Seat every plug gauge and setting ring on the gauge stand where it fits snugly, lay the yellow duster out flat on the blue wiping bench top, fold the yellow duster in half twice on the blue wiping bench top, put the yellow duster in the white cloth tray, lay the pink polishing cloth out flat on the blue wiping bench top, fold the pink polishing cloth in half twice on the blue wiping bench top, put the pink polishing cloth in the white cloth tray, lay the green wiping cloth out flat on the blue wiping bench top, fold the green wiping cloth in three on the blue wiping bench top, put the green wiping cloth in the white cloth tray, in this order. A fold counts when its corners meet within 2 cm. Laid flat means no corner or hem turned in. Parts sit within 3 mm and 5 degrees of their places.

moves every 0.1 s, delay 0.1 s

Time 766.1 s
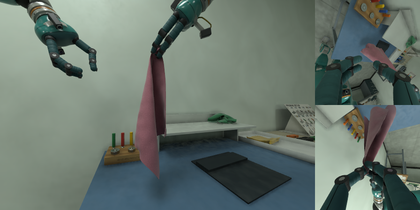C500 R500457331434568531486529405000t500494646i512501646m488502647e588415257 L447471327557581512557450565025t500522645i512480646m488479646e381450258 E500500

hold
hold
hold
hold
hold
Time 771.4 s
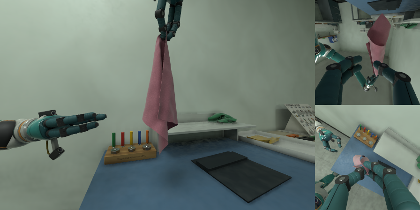C500 R505443333486594532563484576000t500495646i512499646m488502647e564414265 L459506319598482500499493600025t500522645i512480646m488479646e374495252 E500500

hold
hold
hold
hold
hold
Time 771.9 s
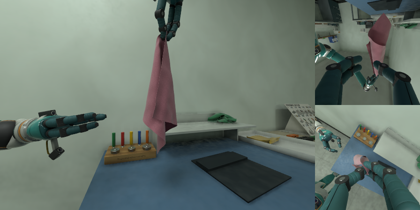C500 R505443333486594532563484576000t500495646i512499646m488502647e564414265 L459506319598482500499493600025t500522645i512480646m488479646e374495252 E500500

hold
hold
hold
hold
hold
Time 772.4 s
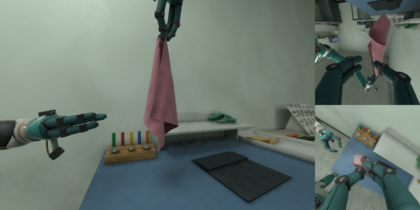C500 R505443333486594532563484576000t500495646i512499646m488502647e564414265 L459506319598482500499493600025t500522645i512480646m488479646e374495252 E500500

hold
hold
hold
hold
hold
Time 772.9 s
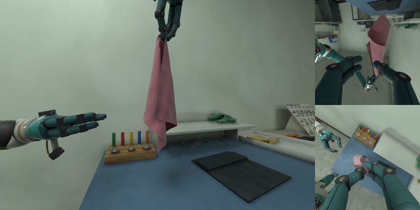C500 R505443333486594532563484576000t500495646i512499646m488502647e564414265 L459506319598482500499493600025t500522645i512480646m488479646e374495252 E500500

hold
hold
hold
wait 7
L501500500t500499500
L504501499500498499500t500495500i500505500m500504500
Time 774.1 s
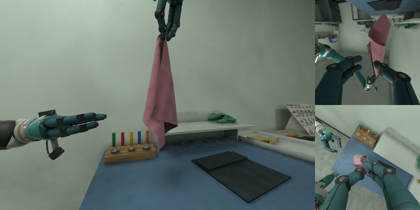C500 R505443333486594532563484576000t500495646i512499646m488502647e564414265 L459506319598482500499493600025t500522645i512480646m488479646e374495252 E500500

L507502497499495497500
L512503494499491495500t500495500
L517504491500488494500t500499500i500501500m500500501
L519505489500487493500t500495498i500503499m500503499e495516483
L520505489499486493500t500499500i500501500m500502500
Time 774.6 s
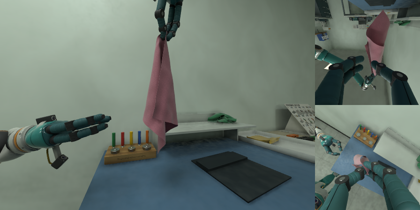C500 R505443333486594532563484576000t500495646i512499646m488502647e564414265 L467508315595473516482494598015t500516645i512484646m488483647e372501246 E500500

L520505489499486493500t500497499i500503499m500503499
L520505489499486493500t500494498i500505499m500505499
L521504490499486493500t500501501i500499501m500501501
L521503491499487493500i500498501
L521504490499487492500m500498501
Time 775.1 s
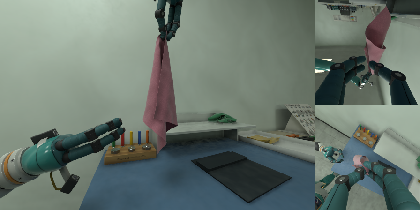C500 R505443333486594532563484576000t500495646i512499646m488502647e564414265 L476509311585463538459499591009t500513644i512487646m488486646e374516238 E500500

L522504490500486492500
L523504492499486493500t500501500
L523502496499487494500
L522498504499491496500
L519493511500495497500
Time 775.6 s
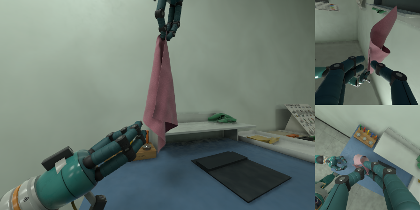C500 R505443333486594532563484576000t500495646i512499646m488502647e564414265 L488511308568454557439507579013t500516646i512485647m488485647e393544223 E500500

R500500501 L514492512
L508495508
L503497504
L501499501
hold
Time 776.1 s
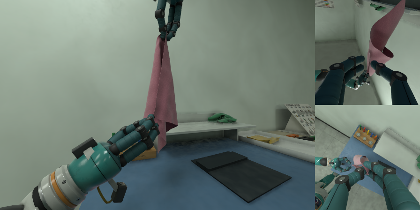C500 R505443333486594532563484576000t500495646i512499646m488502647e564414265 L493508312566453559437508577014t500516646i512485647m488485647e403550225 E500500

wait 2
L502499502
L504497503
L505495505
L506495507
L507494508
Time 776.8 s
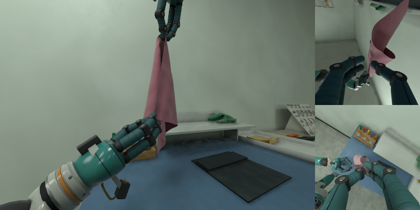C500 R505443333486594532563484576000t500495646i512499646m488502647e564414265 L495507314566453559437508577014t500516646i512485647m488485647e405550227 E500500

L507494508
L506494507
L506495507
L506495506
L505495505
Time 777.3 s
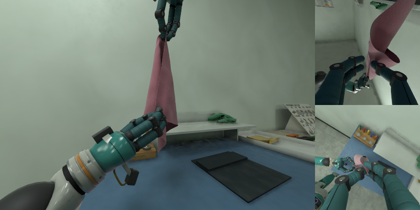C500 R505443333486594532563484576000t500495646i512499646m488502647e564414265 L498504318566453559437508577014t500516646i512485647m488485647e409550232 E500500

hold
hold
L500500500
hold
hold
